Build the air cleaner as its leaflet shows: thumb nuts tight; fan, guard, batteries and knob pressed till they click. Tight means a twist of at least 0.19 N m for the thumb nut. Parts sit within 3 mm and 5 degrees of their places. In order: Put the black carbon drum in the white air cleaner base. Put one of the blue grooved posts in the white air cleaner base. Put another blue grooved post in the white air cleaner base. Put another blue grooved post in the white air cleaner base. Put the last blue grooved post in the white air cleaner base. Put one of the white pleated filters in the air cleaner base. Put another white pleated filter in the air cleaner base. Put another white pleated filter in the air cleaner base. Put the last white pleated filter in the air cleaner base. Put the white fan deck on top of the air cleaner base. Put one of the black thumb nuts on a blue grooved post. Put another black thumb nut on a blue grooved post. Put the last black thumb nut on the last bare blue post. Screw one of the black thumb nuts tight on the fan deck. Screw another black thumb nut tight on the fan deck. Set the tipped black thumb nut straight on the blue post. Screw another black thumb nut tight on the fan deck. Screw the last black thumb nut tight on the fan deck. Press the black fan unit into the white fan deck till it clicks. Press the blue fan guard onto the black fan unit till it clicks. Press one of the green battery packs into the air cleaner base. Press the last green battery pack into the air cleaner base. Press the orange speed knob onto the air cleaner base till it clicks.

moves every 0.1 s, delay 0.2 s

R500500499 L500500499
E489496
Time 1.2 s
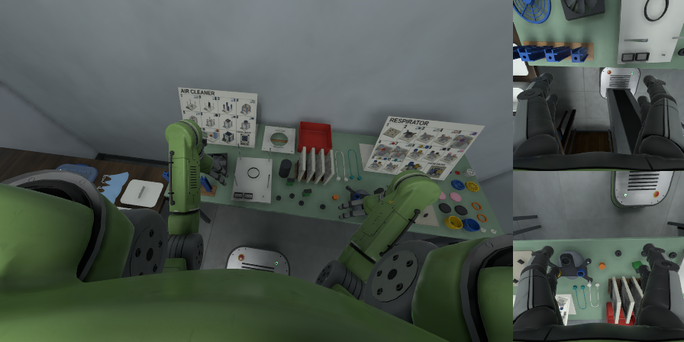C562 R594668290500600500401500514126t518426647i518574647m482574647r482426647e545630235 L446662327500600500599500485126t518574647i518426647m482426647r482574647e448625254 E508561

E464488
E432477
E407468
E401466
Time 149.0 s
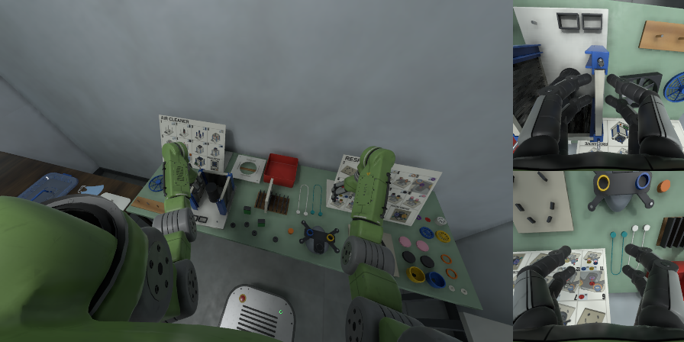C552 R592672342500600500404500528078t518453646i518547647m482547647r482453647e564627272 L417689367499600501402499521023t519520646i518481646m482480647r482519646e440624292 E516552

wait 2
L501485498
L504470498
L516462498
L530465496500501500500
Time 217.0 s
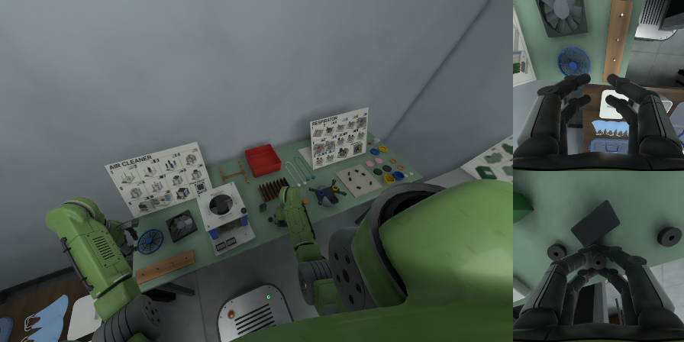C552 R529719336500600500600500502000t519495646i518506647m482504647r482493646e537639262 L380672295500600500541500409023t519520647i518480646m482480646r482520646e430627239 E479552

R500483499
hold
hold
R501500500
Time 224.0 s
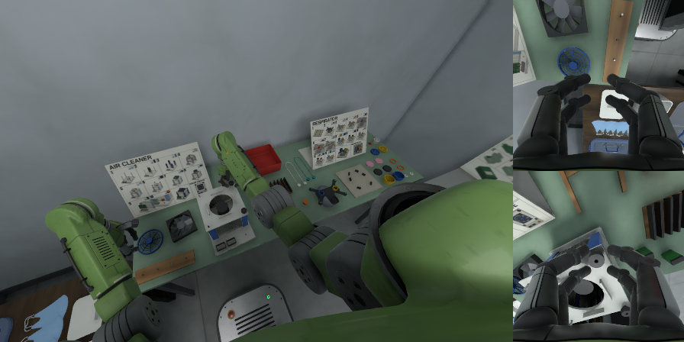C552 R467677369500600500600500498022t519481646i518518646m482519646r482482646e508616303 L380672295500600500541500409023t519520647i518480646m482480646r482520646e431628238 E479552

R548511486500534500500t500499501i500502501m500502501r500497501
R550516487500536500500
R549518487499537499500
R547519487499536499500
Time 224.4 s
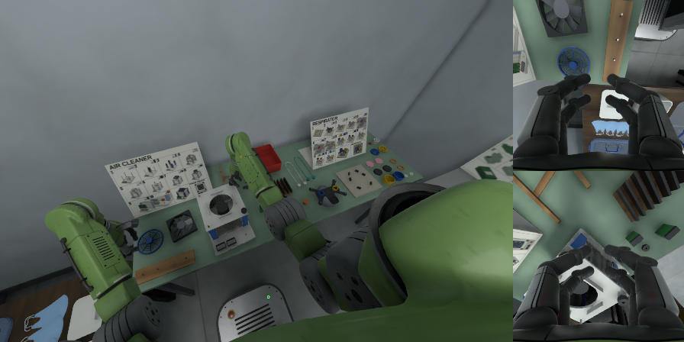C552 R486680364499600501586501449021t519481647i518518646m482518646r482482647e518623295 L380672295500600500541500409023t519520647i518480646m482480646r482520646e430628239 E479552

R547518487499536499500
R547519486500536500500
R547518486500536500500
R547518486500535499500
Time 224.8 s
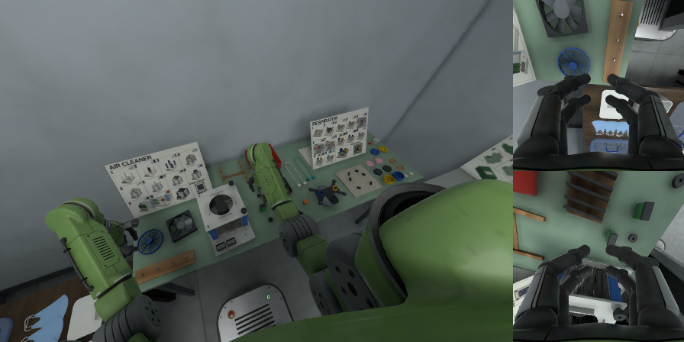C552 R503687360499600500555501416022t519481647i518519646m482519646r482481647e528631286 L380672295500600500541500409023t519520647i518480646m482480646r482520646e430628239 E479552

R548518486500535499500
R547519486500535499500
R547519486499535500500
R546518487499535500500
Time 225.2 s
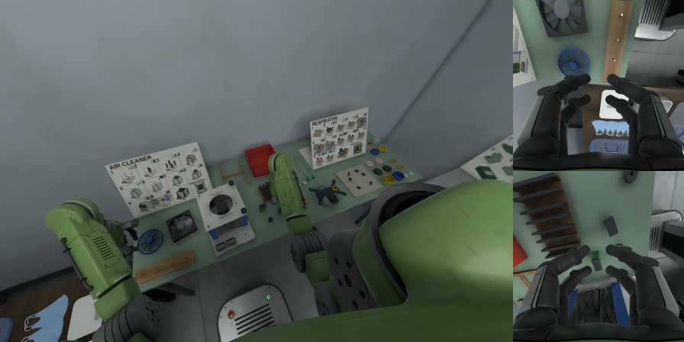C552 R523694354499600501507501400022t519481647i518519646m482519646r482481647e534636278 L380672295500600500541500409023t519520647i518480646m482480646r482520646e430628239 E479552

R547518487500536499500
R546518487500536499500
R544518487500533499500
R539518488500530499500
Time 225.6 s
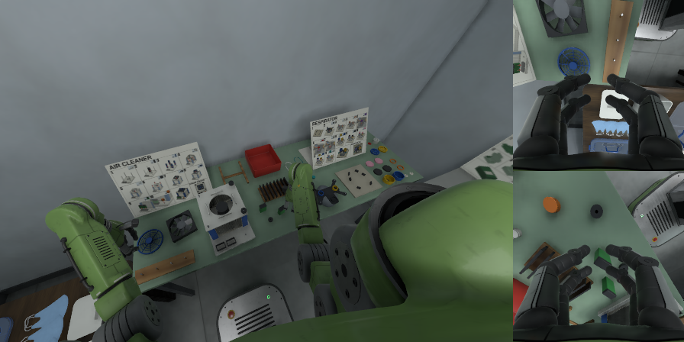C552 R542702349499600500457500410022t519481647i518519646m482519646r482481647e538640272 L380672295500600500541500409023t519520647i518480646m482480646r482520646e430628239 E479552

R527519492500520499500
R514518496500510499500
R505512498500503499500
R501506499
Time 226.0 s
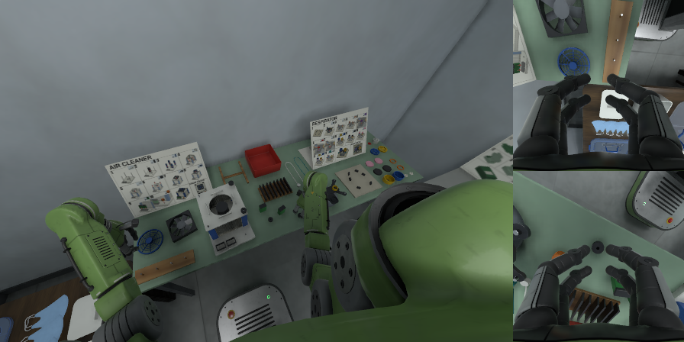C552 R553710346499600500431500427022t519481647i518519646m482519646r482481647e540642270 L380672295500600500541500409023t519520647i518480646m482480646r482520646e430628239 E479552

R500502499
hold
hold
R500499499500501500500
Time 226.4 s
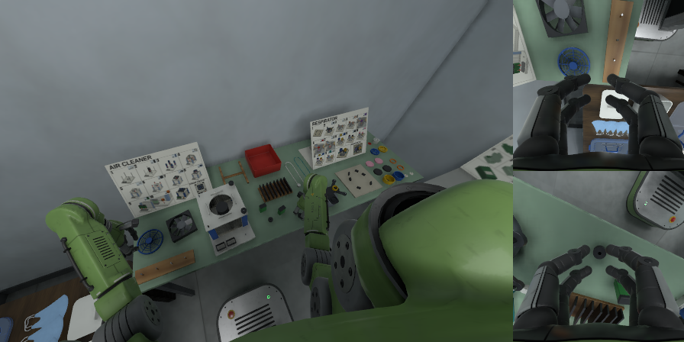C552 R554712346500600500431500428022t519481647i518519646m482519646r482481647e540643270 L380672295500600500541500409023t519520647i518480646m482480646r482520646e430628239 E479552

hold
hold
hold
hold
R500500499
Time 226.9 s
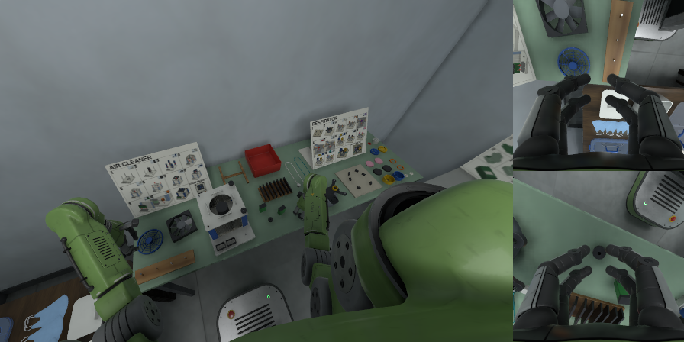C552 R554712346500600500430500428022t519481647i518519646m482519646r482481647e540643270 L380672295500600500541500409023t519520647i518480646m482480646r482520646e430628239 E479552

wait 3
R499509500
R498519500
R498522499
R499518499
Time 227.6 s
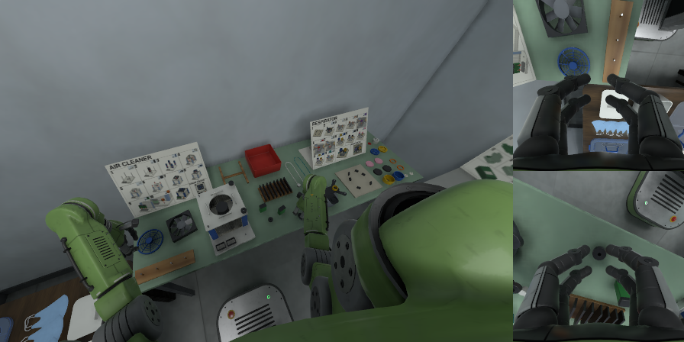C552 R553716346500600500430500428022t519481647i518519646m482519646r482481647e540643271 L380672295500600500541500409023t519520647i518480646m482480646r482520646e430628239 E479552

R500510499501500500500
R500503499
hold
hold
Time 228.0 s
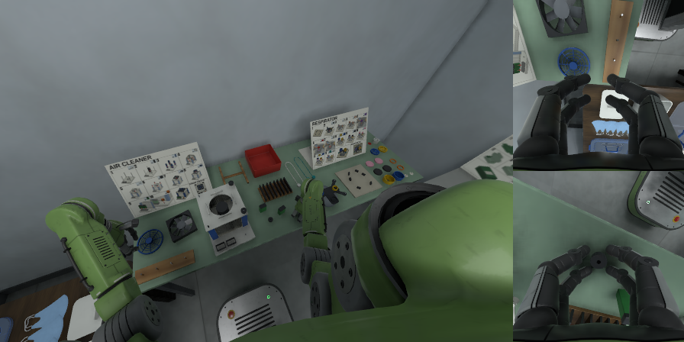C552 R553721346500600500430500428022t519481647i518519646m482519646r482481647e540644271 L380672295500600500541500409023t519520647i518480646m482480646r482520646e430628239 E479552

Rt500503500i500498500m500498500r500503500
Rt500505500i500496500m500496500r500505500
Rt500506500i500496500m500495500r500505500
Rt500505500i500495500m500495500r500505500
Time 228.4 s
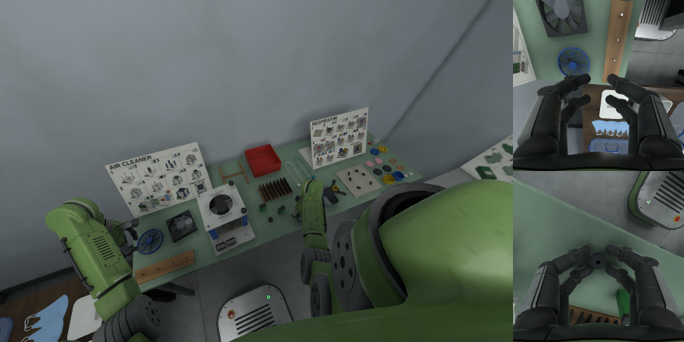C552 R553721346500600500430500428018t519484647i518517646m482517646r482483647e540644271 L380672295500600500541500409023t519520647i518480646m482480646r482520646e430628239 E479552

Rt500505500i500495500m500495500r500505500
Rt500505500i500495500m500495500r500505500
Rt500505500i500495500m500495500r500505500
Rt500505500i500495500m500495500r500505500
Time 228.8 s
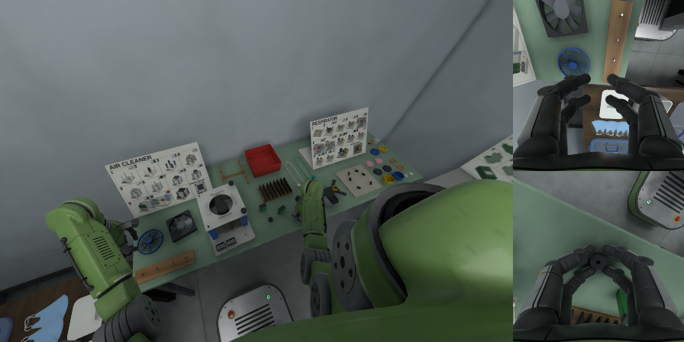C552 R553721346500600500430500428005t519490647i518511646m482511647r482489647e540644271 L380672295500600500541500409023t519520647i518480646m482480646r482520646e430628239 E479552

Rt500504500i500495500m500495500r500505500
R500497499t500501500i500499500m500499500r500501500
R500493499t500505498i500493497m500493497r500507497
R501483500t500509495i500488494m500488494r500512494
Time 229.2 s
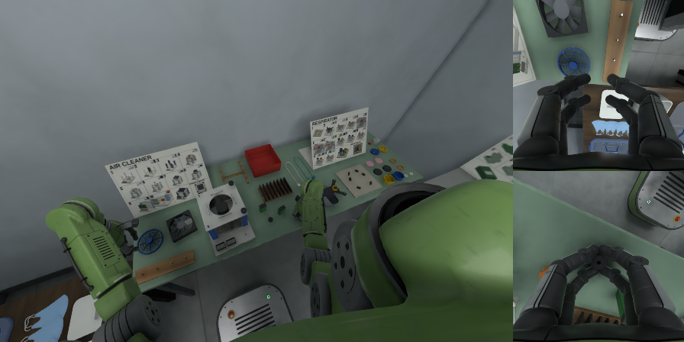C552 R553721346500600500430500428000t519494647i518508647m482508647r482493647e540644271 L380672295500600500541500409023t519520647i518480646m482480646r482520646e430628239 E479552

R501477500t500511495i500485493m500486493r500514493
R500482499m500487494
Ri500486494
R500499499
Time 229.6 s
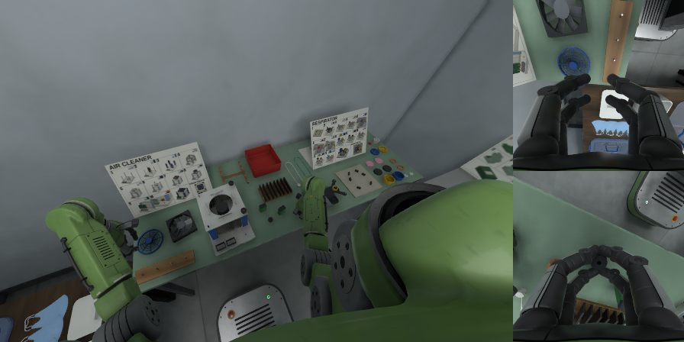C552 R553713346500600500430500428000t519496646i518507646m482506646r482495646e540643270 L380672295500600500541500409023t519520647i518480646m482480646r482520646e430628239 E479552

hold
hold
hold
R500485499
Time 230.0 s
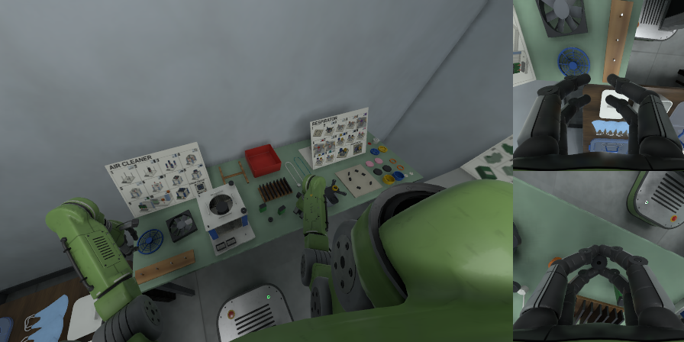C552 R553713346500600500430500428000t519496646i518507646m482506646r482495646e540643270 L380672295500600500541500409023t519520647i518480646m482480646r482520646e430628239 E479552

R500469499
R500455499
R498448499
R489447500500502500500
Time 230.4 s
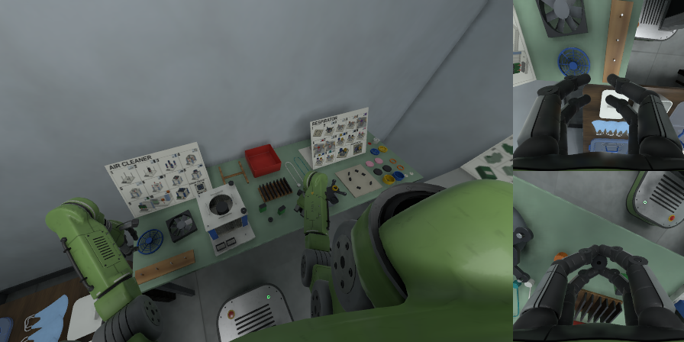C552 R553703345500600501430500428000t519496646i518507646m482506646r482495646e539641269 L380672295500600500541500409023t519520647i518480646m482480646r482520646e430628239 E479552

R478451500499504500500
R464462499499507500500
R454473499499510501500
R447482499499511501500
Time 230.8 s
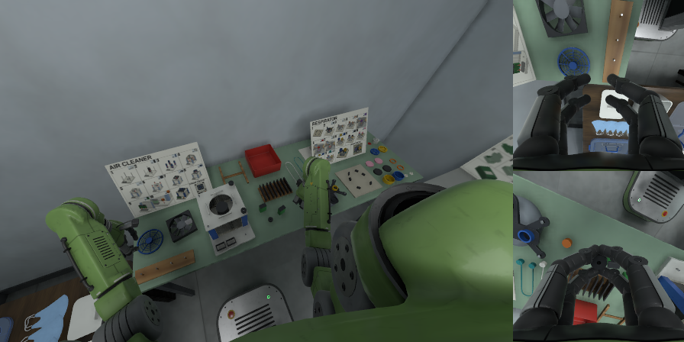C552 R544684346501600501427501432000t519496646i518507646m482506646r482495646e538636270 L380672295500600500541500409023t519520647i518480646m482480646r482520646e430628239 E479552

R445486498499511501500
R445488497500511500500
R445488496500511501500
R444488493500511501500
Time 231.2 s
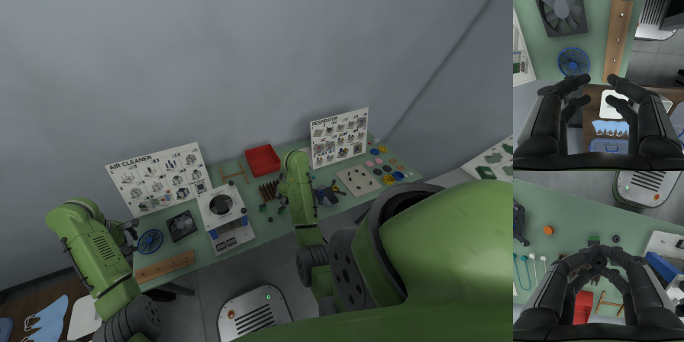C552 R520677345501600500416501446000t519496646i518507646m482506646r482495646e535635272 L380672295500600500541500409023t519520647i518480646m482480646r482520646e430628239 E479552

R445488491500512501500
R446488488500512501500
R447488486500512501500
R447489483500511501500
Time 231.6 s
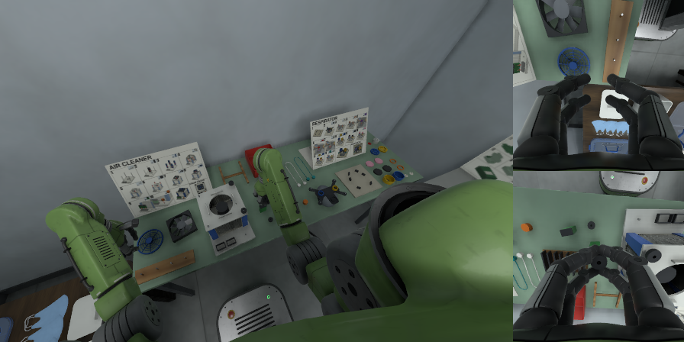C552 R497672341501600501408501461000t519496646i518507646m482506646r482495646e529634275 L380672295500600500541500409023t519520647i518480646m482480646r482520646e430628239 E479552

R448488481500511501500
R450488477500511501500
R452488475500511501500
R453489473499511501500
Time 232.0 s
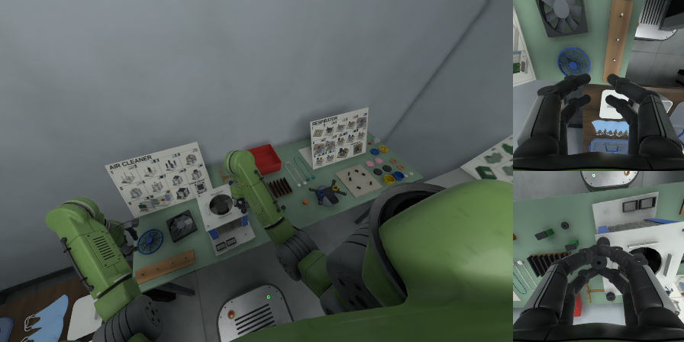C552 R478668335501600501403501474000t519496646i518507646m482506646r482495646e522633277 L380672295500600500541500409023t519520647i518480646m482480646r482520646e430628239 E479552

R453489472499511501500
R453493471500511501500
R455499472500511501500
R465514478500509501500
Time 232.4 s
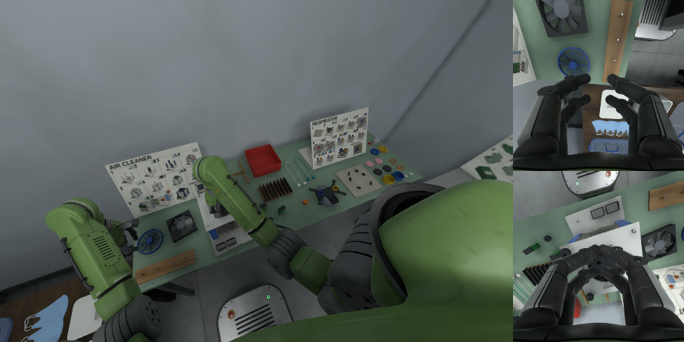C552 R458664324501600501401501490000t519496646i518507646m482506646r482495646e513630277 L380672295500600500541500409023t519520647i518480646m482480646r482520646e430628239 E479552

R476527485500506501500
R488529492500503502500
R497523496
R502514499
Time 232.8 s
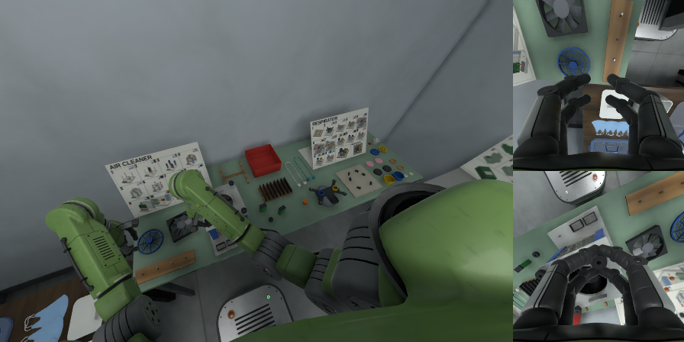C552 R447673317501600501400501500000t519496646i518507646m482506646r482495646e507636277 L381672295500600500541500409023t519520647i518480646m482480646r482520646e431628239 E479552

R503507500
R502502500
hold
hold
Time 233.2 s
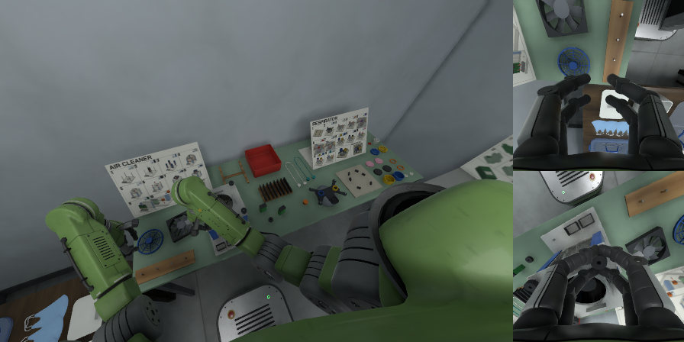C552 R446677317500600500400500500000t519496646i518507646m482506646r482495646e508638276 L380672295500600500541500409023t519520647i518480646m482480646r482520646e430628239 E479552

hold
hold
hold
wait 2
R502499499
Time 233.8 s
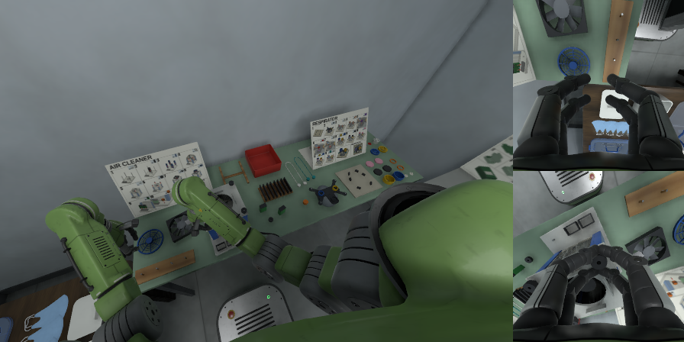C552 R447677317500600501400500500000t519496646i518507646m482506646r482495646e508638276 L380672295500600500541500409023t519520647i518480646m482480646r482520646e430628239 E479552

hold
R502499500
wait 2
R500501500 L501498499
R499503500
R500504500
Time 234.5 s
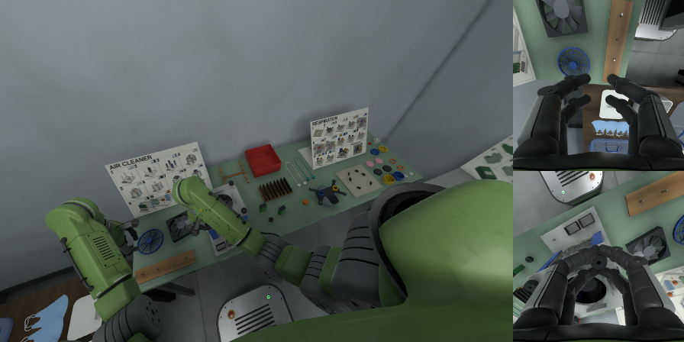C552 R446677317500600500400500500000t519496646i518507646m482506646r482495646e508638276 L380672295500600500541500409023t519520647i518480646m482480646r482520646e430628239 E479552

R501504500
R501503499
R501502499
Rt500507497i500490496m500491496r500509496
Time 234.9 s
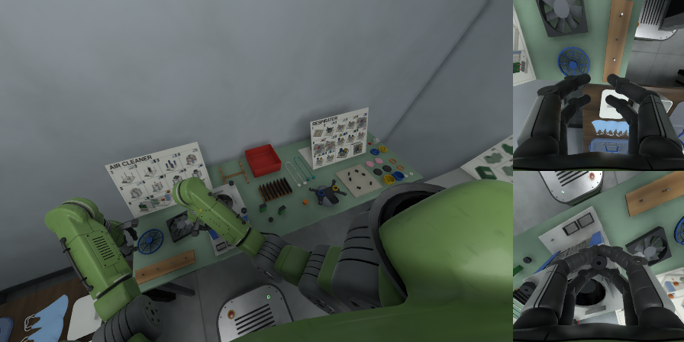C552 R446679317500600500400500500000t519496646i518507646m482506646r482495646e508639276 L380672295500600500541500409023t519520647i518480646m482480646r482520646e430628239 E479552

Rt500505498i500492497m500493498r500507498
Rt500506497i500491496m500492497r500509497
Rt500505498i500492497m500493497r500507497
Ri500493497m500494497r500506497
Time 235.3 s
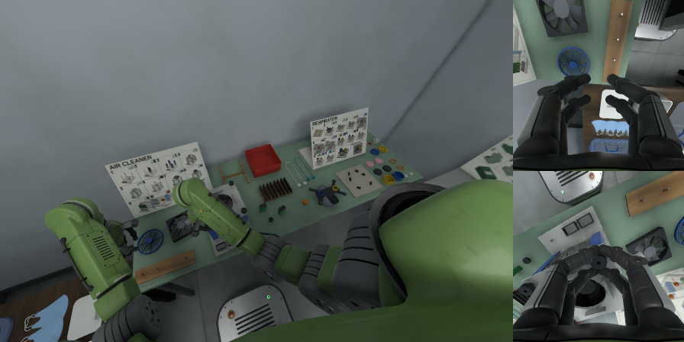C552 R446680317500600501400500500000t519495647i518507647m482506647r482494647e508639276 L380672295500600500541500409023t519520647i518480646m482480646r482520646e430628239 E479552

hold
R501501500
hold
hold
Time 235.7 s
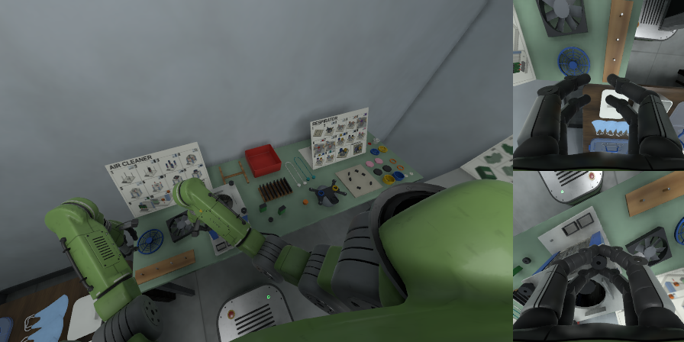C552 R446680317500600501400500500000t519495647i518507647m482506646r482494647e508639276 L380672295500600500541500409023t519520647i518480646m482480646r482520646e430628239 E479552

hold
R502501499
R502503499
R501505499
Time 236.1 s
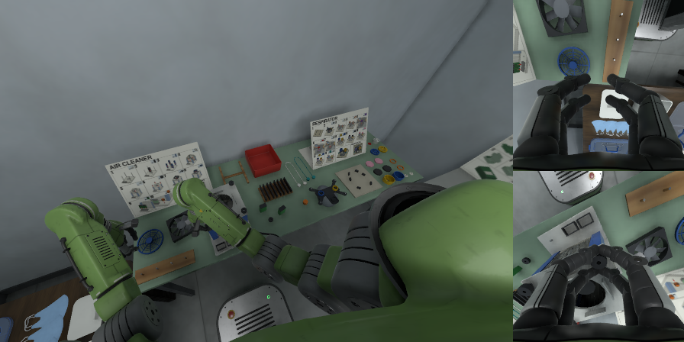C552 R446680317500600500400500500000t519495647i518507647m482506646r482494646e508639276 L380672295500600500541500409023t519520647i518480646m482480646r482520646e430628239 E479552

R501504500
hold
hold
hold
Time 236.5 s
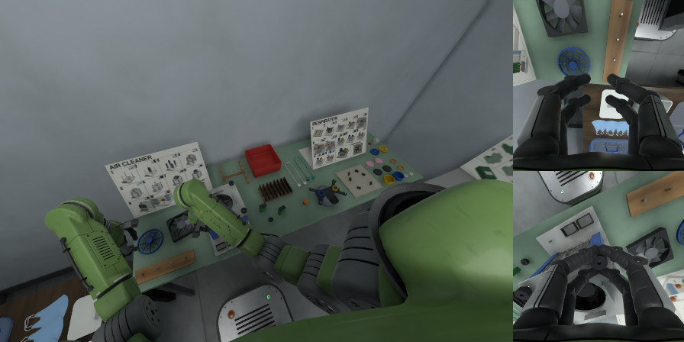C552 R446682317500600500400500500000t519495647i518507647m482506646r482494646e509640276 L380672295500600500541500409023t519520647i518480646m482480646r482520646e430628239 E479552

Rt500503498i500495498m500496498r500504498
Rt500495499i500502499m500503499r500497499
Rt500487500i500511500m500512500r500488500
Rt500485500i500514500m500514500r500486500
Ri500513500m500511501
R501500499i500506500
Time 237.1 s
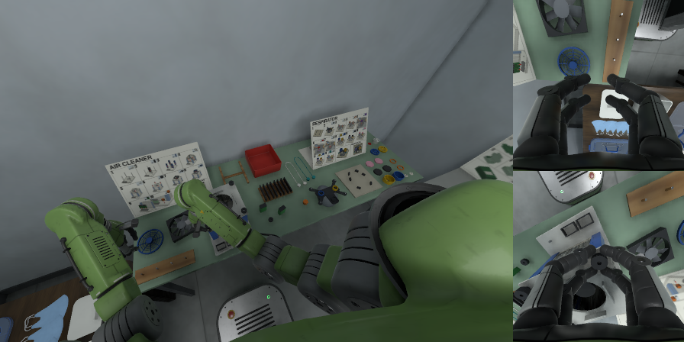C552 R446682317500600501400500500016t519484647i518515646m482515646r482485646e509640276 L380672295500600500541500409023t519520647i518480646m482480646r482520646e430628239 E479552

hold
hold
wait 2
R504485500t500501500i500498500m500498500r500501500
R509473502500501500500t500505499i500493498m500493498r500506498
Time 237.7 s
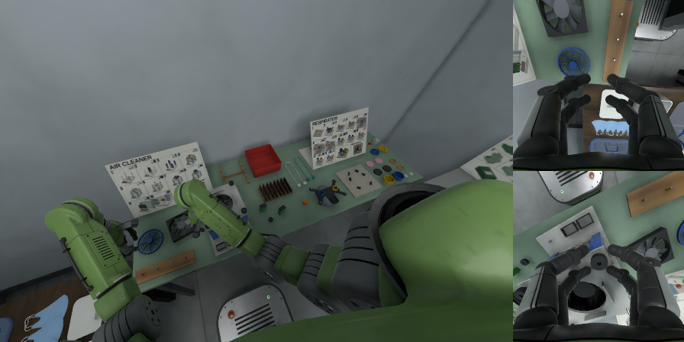C552 R446682317500600501400500500027t519479646i518521646m482521647r482480646e509640276 L380672295500600500541500409023t519520647i518480646m482480646r482520646e430628239 E479552

R525473505500503500500t500501500i500499500m500499500r500501500e512486499
R541483509500505499500t500504499i500495499m500495499r500505499e524486494
R552492512499506499500t500499501i500502501m500502501r500498501e531488491
R555497515499507500500e531490490
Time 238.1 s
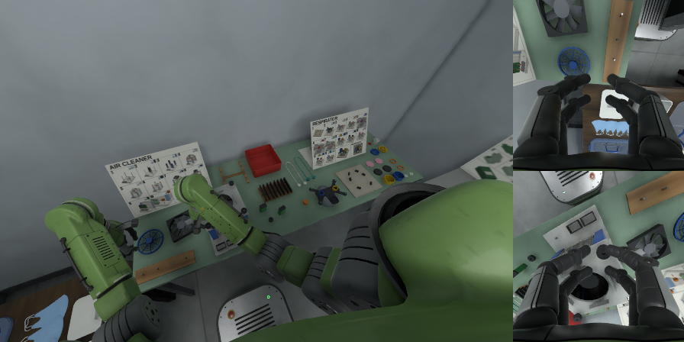C552 R453674319499600501400499502021t519481646i518518646m482517646r482482646e514636275 L381672295500600500541500409023t519520647i518480646m482480646r482520646e431628239 E479552

R555500517500507500500i500502501e528492490
R553501519500506499500 L501499500
R551502521500505499500
R551501522500505499500
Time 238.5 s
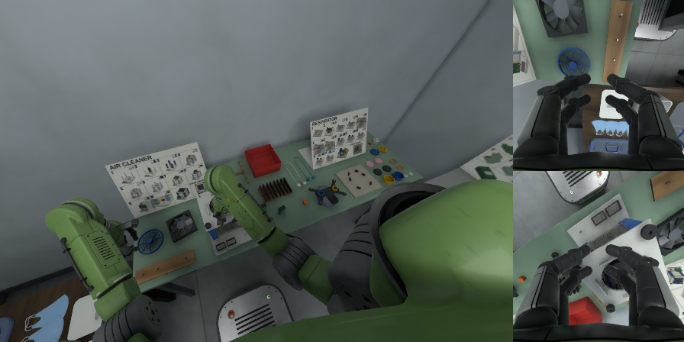C552 R474673325499600500401499512022t519481647i518519647m482518647r482481646e525633271 L380672295500600500541500409023t519520647i518480646m482480646r482520646e430628239 E479552

R551501524500506499500
R550502525500506499500
R549506525500505499500
R547514523501504499500
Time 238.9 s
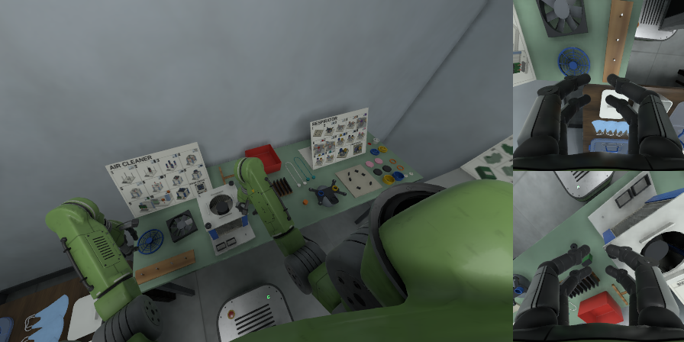C552 R494673335499600500402499519022t519481647i518519647m482518647r482481646e531633270 L380672295500600500541500409023t519520647i518480646m482480646r482520646e430628239 E479552

R538528516501503499500
R527542507501502499500
R515551499500502499500
R507553494
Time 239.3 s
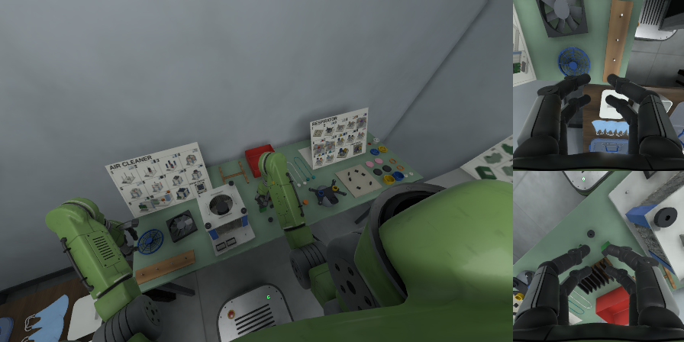C552 R512684343499600500403499525022t519481647i518519647m482518647r482481646e533638271 L380672295500600500541500409023t519520647i518480646m482480646r482520646e430628239 E479552

R503550492
R502545492
R502535494
R502525495
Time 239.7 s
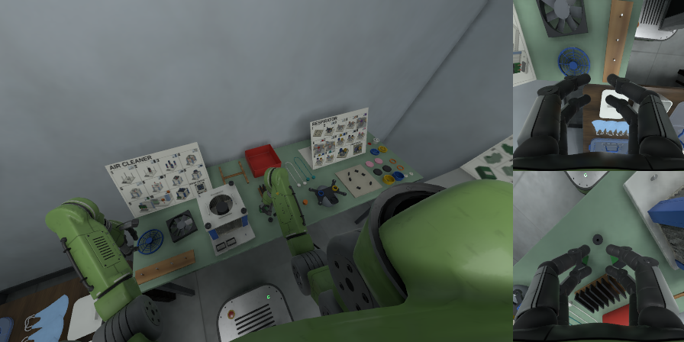C552 R514702341500600499403500526022t519481647i518519647m482518647r482481646e535644267 L380672295500600500541500409023t519520647i518480646m482480646r482520646e430628239 E479552

R501514497
R500507499
hold
hold
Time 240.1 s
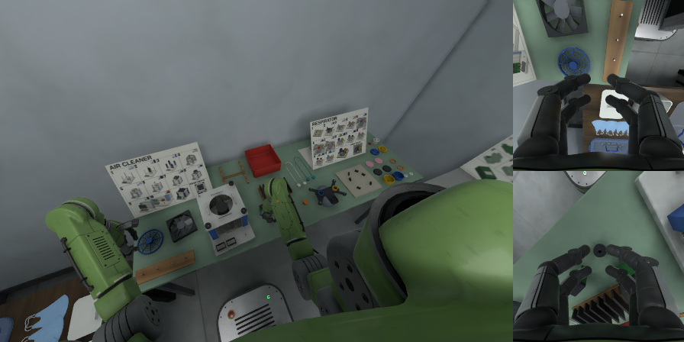C552 R514712340500600499403500526022t519481647i518519647m482518647r482481646e535645266 L380672295500600500541500409023t519520647i518480646m482480646r482520646e430628239 E479552

hold
hold
hold
R500500499
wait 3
R500509500
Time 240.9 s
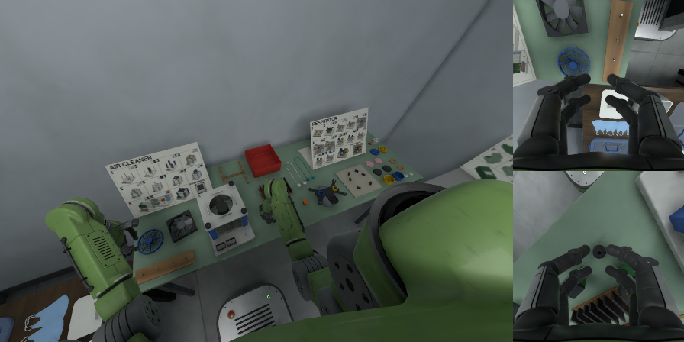C552 R514712340500600500403500526022t519481647i518519647m482518647r482481646e535645266 L380672295500600500541500409023t519520647i518480646m482480646r482520646e430628239 E479552

R500519500
R500522500
R500518500
R500510499
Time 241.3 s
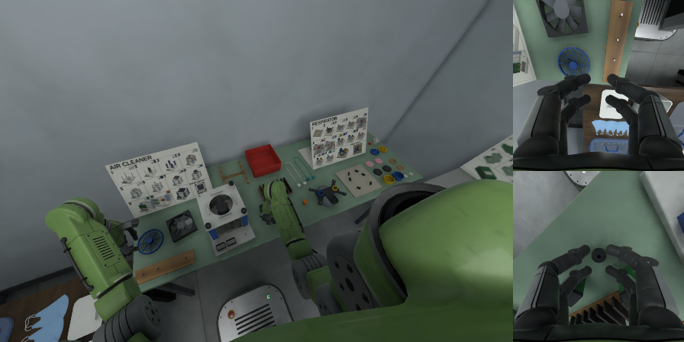C552 R514718340500600499403500526022t519481647i518519647m482518647r482481646e535646267 L380672295500600500541500409023t519520647i518480646m482480646r482520646e430628239 E479552

R500503499
hold
hold
Rt500506500i500495500m500495500r500504501
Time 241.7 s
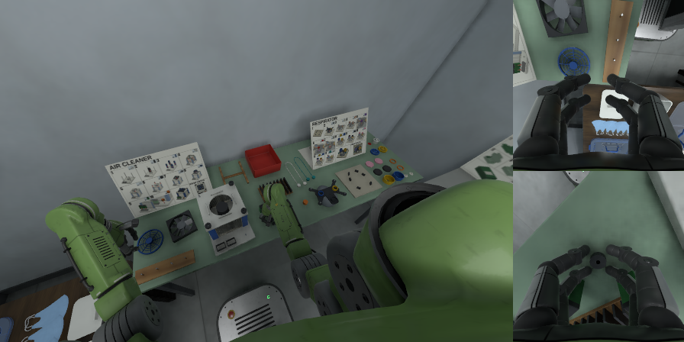C552 R514721340500600500403500526022t519481647i518519647m482518647r482481646e535646267 L380672295500600500541500409023t519520647i518480646m482480646r482520646e430628239 E479552

hold
Rt500506500i500495500m500495500r500505500
Rt500506500i500495500m500495500r500506500
Rt500506500i500495500m500495500r500506500
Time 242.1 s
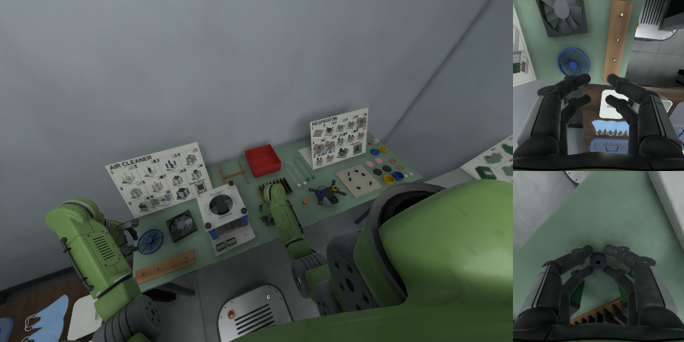C552 R514721340500600500403500526010t519488647i518514647m482513647r482485647e535646267 L380672295500600500541500409023t519520647i518480646m482480646r482520646e430628239 E479552

Rt500506500i500495500m500495500r500506500
Rt500505500i500495500m500495500r500506500
Ri500495500m500495500r500506500
Rt500503499i500496499m500496499r500504499
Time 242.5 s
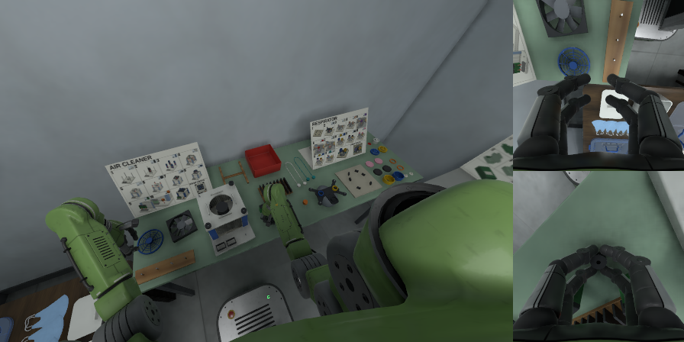C552 R514721340500600500403500526000t519494647i518509647m482508647r482492647e535646267 L380672295500600500541500409023t519520647i518480646m482480646r482520646e430628239 E479552

Rt500507497i500490496m500491496r500509496
Rt500509495i500487494m500488494r500512494
Rt500510495i500485493m500486493r500514493
R501498499
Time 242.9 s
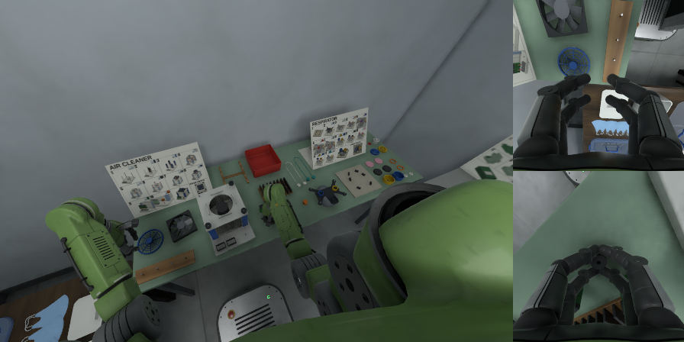C552 R514721340500600500403500526000t519496647i518507647m482506646r482494647e535646267 L380672295500600500541500409023t519520647i518480646m482480646r482520646e430628239 E479552

R501495499
R501488499
R500479499
R500479499
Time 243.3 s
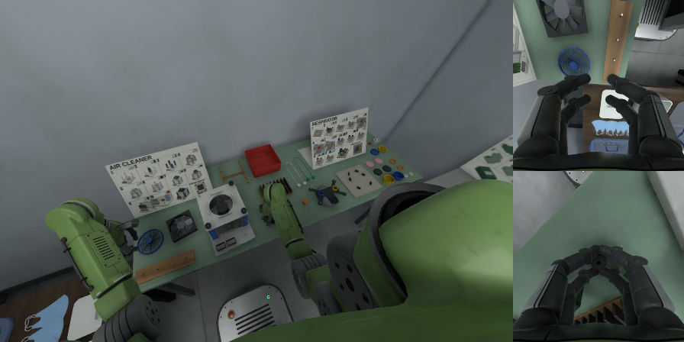C552 R514719340500600500403500526000t519496647i518507647m482506646r482495646e535646266 L380672295500600500541500409023t519520647i518480646m482480646r482520646e430628239 E479552

R500488500
hold
hold
hold
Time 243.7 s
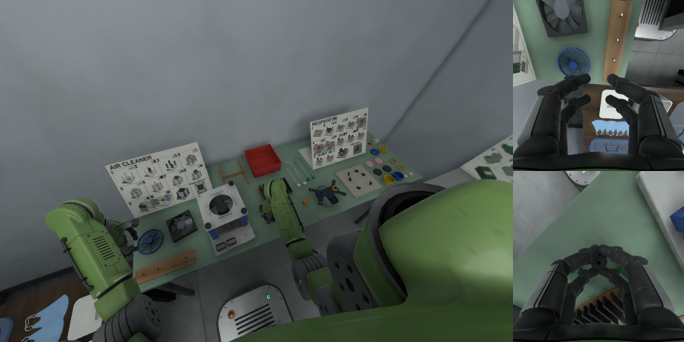C552 R514714340500600500403500526000t519496647i518507647m482506646r482495646e535645266 L380672295500600500541500409023t519520647i518480646m482480646r482520646e430628239 E479552

hold
R500485500
R500469501
R499456503
